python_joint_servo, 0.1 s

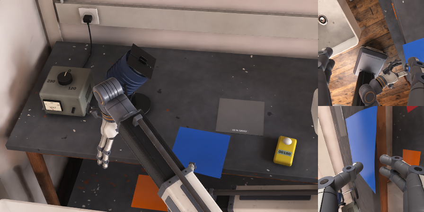R joints -41 72 58 -60 -83 -74, 527 -33 23, 55 -67 -51, -33 39 -86, 28, tips 0 -23 144, 12 23 146, -12 23 146. L joints 2 111 181 0 -110 104, 614 190 259, 0 0 -100, 28 -96 0, 126, tips 0 75 145, 12 -74 147, -12 -74 147. Torso joints 664. Camera -282 581 1453, 59 -36 -73, -57 -82 -6
right.servo_j([-0.718, 1.263, 0.058, -1.051, -1.441, -1.295])
right.gripper.move(0.028)
right.move_thumb(0.000, -0.023, 0.144)
right.move_index(0.012, 0.023, 0.146)
right.move_middle(-0.012, 0.023, 0.146)
left.servo_j([0.035, 1.929, 0.181, 0.002, -1.926, 1.820])
left.gripper.move(0.126)
left.move_thumb(0.000, 0.075, 0.145)
left.move_index(0.012, -0.074, 0.147)
left.move_middle(-0.012, -0.074, 0.147)
torso.move(0.664)

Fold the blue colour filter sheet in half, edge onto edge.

right.servo_j([-0.716, 1.249, 0.058, -1.060, -1.433, -1.280])
right.gripper.move(0.035)
right.move_thumb(0.000, -0.027, 0.145)
right.move_index(0.012, 0.026, 0.147)
right.move_middle(-0.012, 0.026, 0.147)
